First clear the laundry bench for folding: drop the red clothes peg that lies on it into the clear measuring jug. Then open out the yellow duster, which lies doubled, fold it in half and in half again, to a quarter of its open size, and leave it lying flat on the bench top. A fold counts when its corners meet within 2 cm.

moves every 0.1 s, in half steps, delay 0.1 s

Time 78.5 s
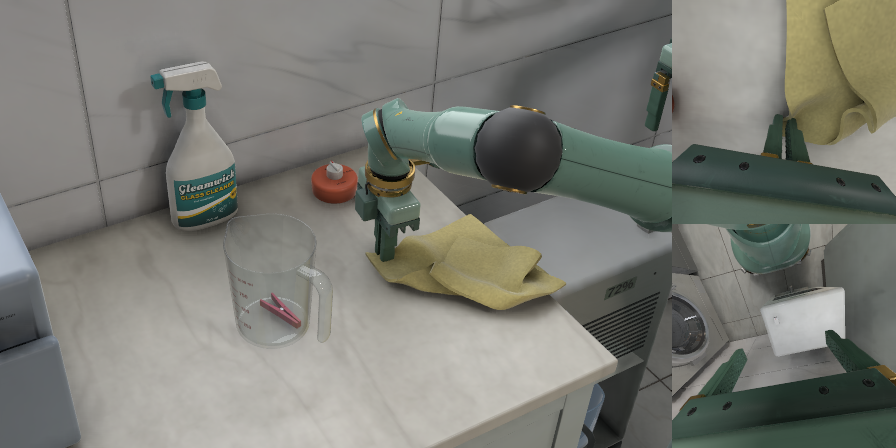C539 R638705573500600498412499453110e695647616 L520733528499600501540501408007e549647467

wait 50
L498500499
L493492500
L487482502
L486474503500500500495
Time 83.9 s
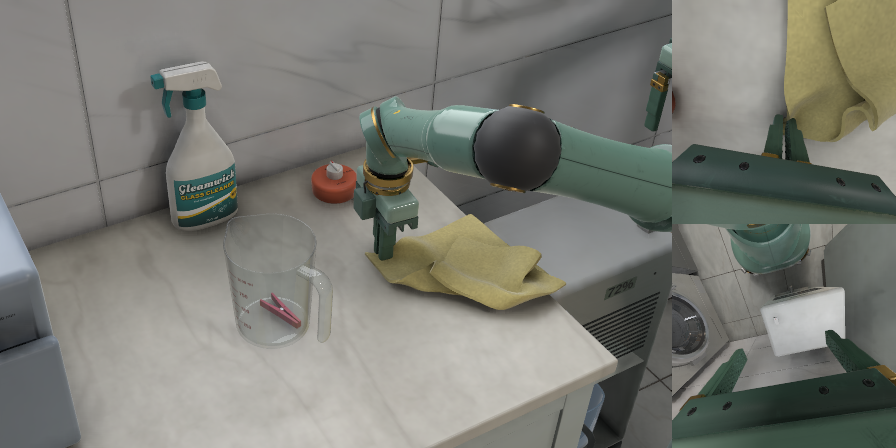C539 R638705573500600498412499453110e695647616 L519732528499600501540501408005e549646467

L482480506
L480492506
L478498505500498500500
L475498506
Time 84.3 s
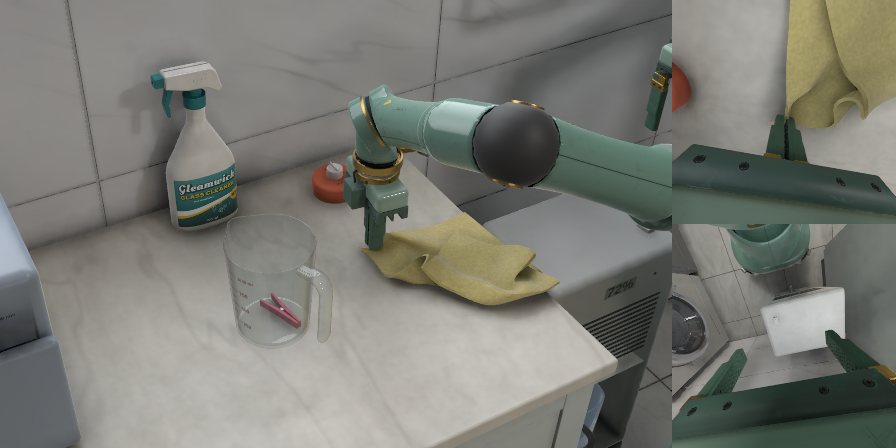C539 R638705573500600498412499453110e695647616 L516729529499600501540501409002e549646469

L475498506500498500500
L472500507
L470500507501498503500
L470500507501498503500
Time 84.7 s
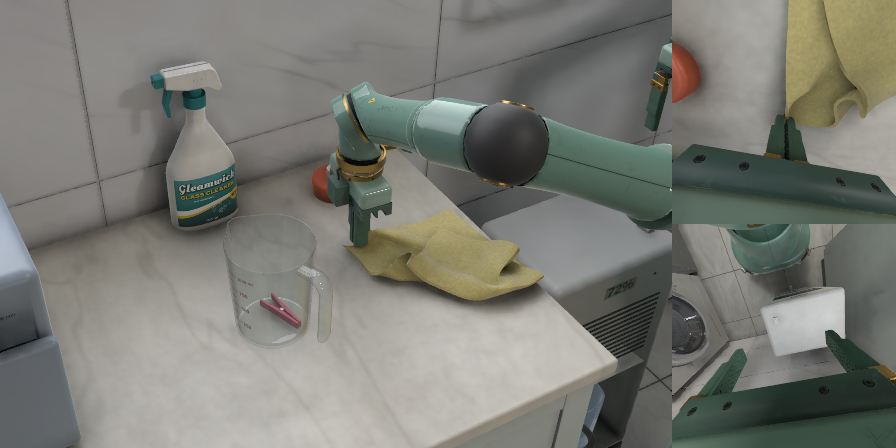C539 R638705573500600498412499453110e695647616 L509729531500600500542501409002e546649472

L470500507500498500500
L467502508500498500500
L464502509
L464502509502498501500
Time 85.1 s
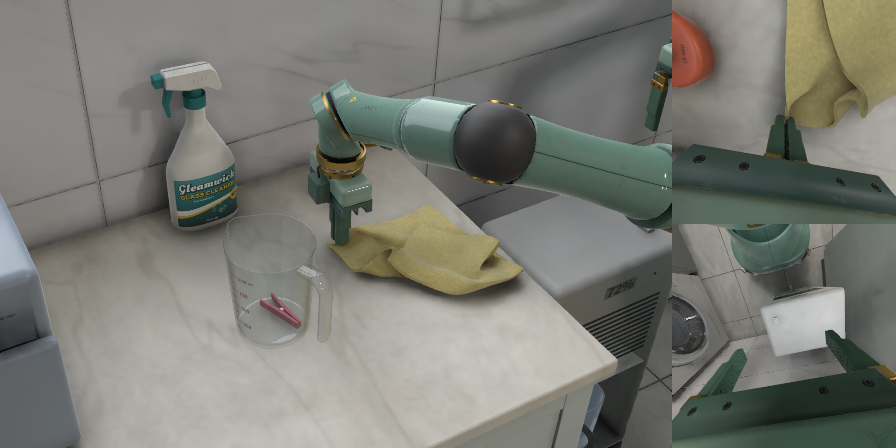C539 R638705573500600498412499453110e695647616 L502729532499600500544501410002e544651477

L470500507
L478500505
L489500503
hold
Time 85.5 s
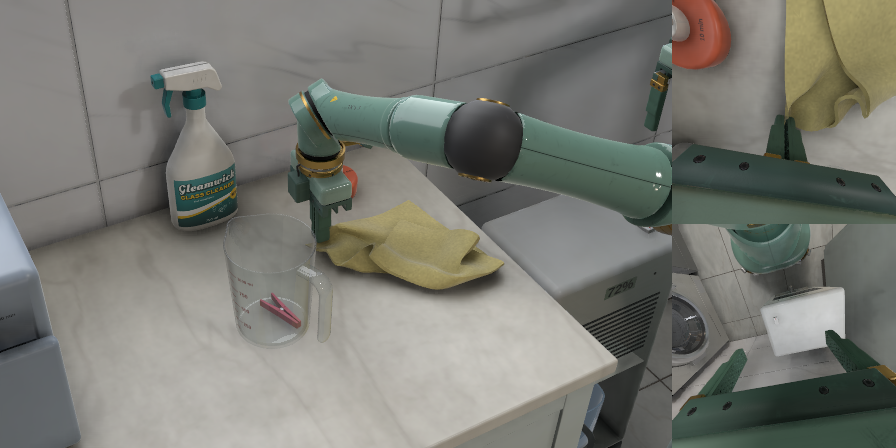C539 R638705573500600498412499453110e695647616 L496730534499600501544501410002e543653481

hold
L501504498500498500515
L500508500500498500524
L500506500
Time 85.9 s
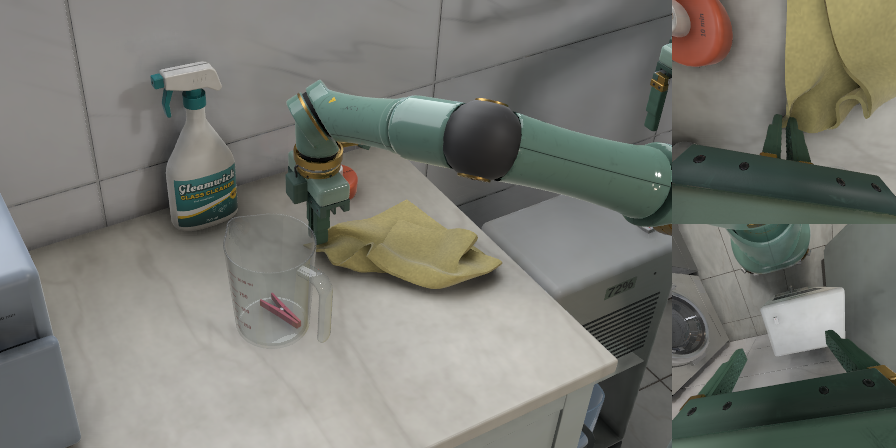C539 R638705573500600498412499453110e695647616 L495731534499600501545501411026e542653481

L501500498500500500510
L501490498
L503478499500500500504
L504464500
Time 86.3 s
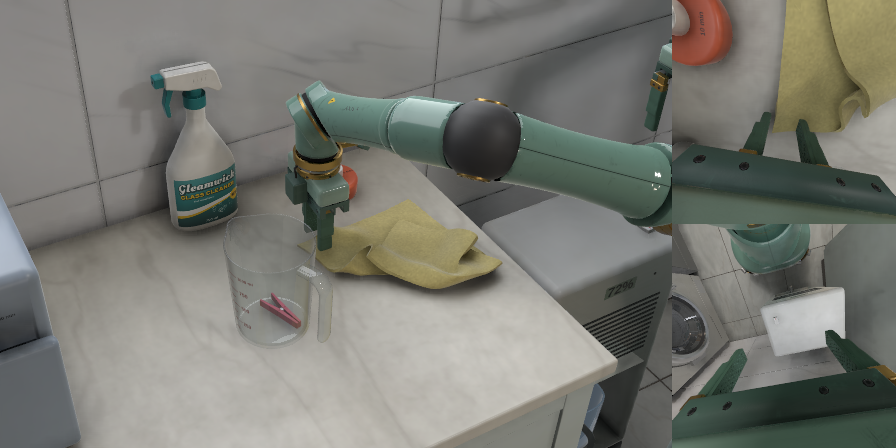C539 R638705573500600498412499453110e695647616 L496729534499600501545501411040e543652481

L506458501
L504472500
hold
L500498500
